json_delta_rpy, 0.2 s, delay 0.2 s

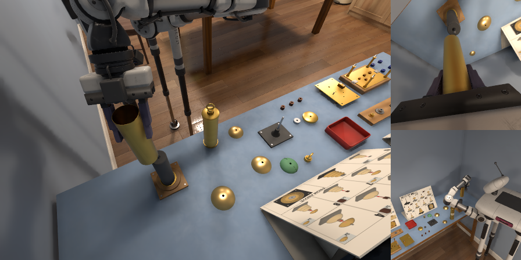R 655 -273 312, 40 -25 -88, 52 85 0, 49. Base. Camera 918 -294 618, -50 32 -81, 61 79 -7

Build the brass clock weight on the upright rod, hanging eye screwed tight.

{"arm": {"position": {"x": -0.9, "y": 1.5, "z": -16.1}, "grip": 0.35}}
